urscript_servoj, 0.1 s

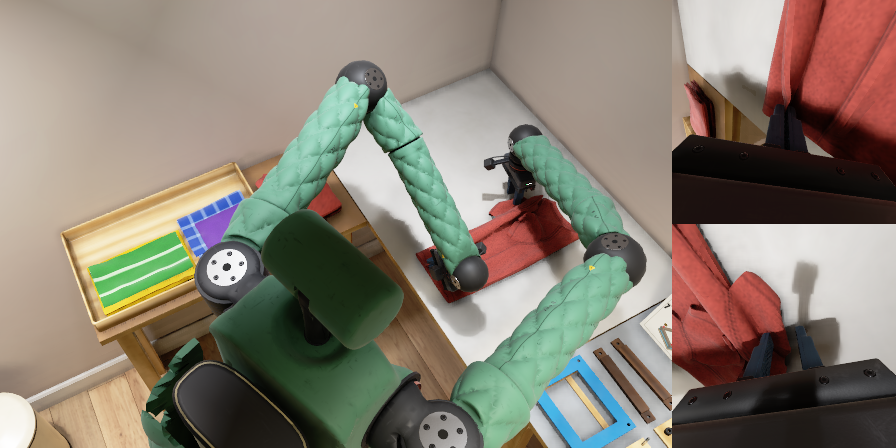R joints 87 7 -110 63 96 -74 -91, 913 83 30, -4 -6 -100, 55 83 -7, 31. L joints 98 17 -131 119 -109 96 -95, 595 122 24, 24 64 -73, -25 -69 -68, 3. Torso joints 699. Base. Camera -273 -394 1620, 41 41 -82, 67 -74 -4
servoj([1.5196, 0.1214, -1.9161, 1.0976, 1.6792, -1.2984, -1.5897]) # right
rq_move(182) # right
servoj([1.7023, 0.3002, -2.2936, 2.0794, -1.9089, 1.6675, -1.6519]) # left
rq_move(249) # left
set_torso([0.699])
set_base([0.000, 0.000, 0.0000])

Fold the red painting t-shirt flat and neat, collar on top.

servoj([1.5139, 0.1178, -1.9162, 1.0917, 1.6762, -1.2960, -1.5910]) # right
rq_move(254) # left
